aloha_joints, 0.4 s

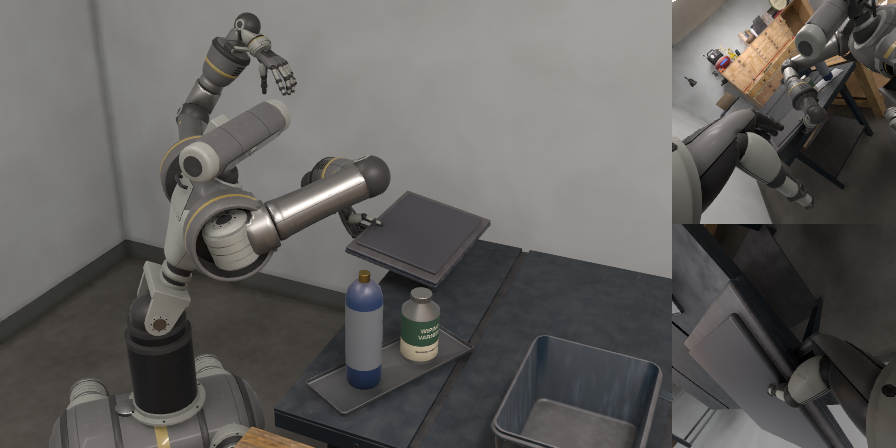R joints 136 0 -112 110 -112 107 144, 609 -4 102, 80 -60 0, 0 0 -100, 14, tips 15 24 104, 17 51 105, 2 50 104, -11 49 102, -23 51 91. L joints 127 85 -42 99 139 -104 -25, 445 362 377, 7 -19 -98, -36 91 -21, 81, tips 13 10 103, 18 -89 104, 3 -90 105, -11 -90 102, -24 -88 86. Torso joints 143. Camera -91 -1706 1049, 29 84 -45, 94 -33 -1
[2.220, 1.478, -0.727, 1.722, 2.420, -1.818, -0.440, 1.00, 0.013, 0.010, 0.103, 0.018, -0.089, 0.104, 0.003, -0.090, 0.105, -0.011, -0.090, 0.102, -0.024, -0.088, 0.086, 2.373, -0.003, -1.954, 1.914, -1.955, 1.868, 2.506, 0.18, 0.015, 0.024, 0.104, 0.017, 0.051, 0.105, 0.002, 0.050, 0.104, -0.011, 0.049, 0.102, -0.023, 0.051, 0.091, 0.143]

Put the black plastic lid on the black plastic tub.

[2.218, 1.479, -0.728, 1.722, 2.420, -1.817, -0.442, 1.00, 0.013, 0.010, 0.103, 0.018, -0.089, 0.104, 0.003, -0.090, 0.105, -0.011, -0.090, 0.102, -0.024, -0.088, 0.086, 2.411, -0.019, -1.979, 1.912, -1.924, 1.837, 2.518, 0.00, 0.019, 0.066, 0.078, 0.017, 0.025, 0.092, 0.004, 0.039, 0.099, -0.010, 0.045, 0.100, -0.023, 0.051, 0.091, 0.143]
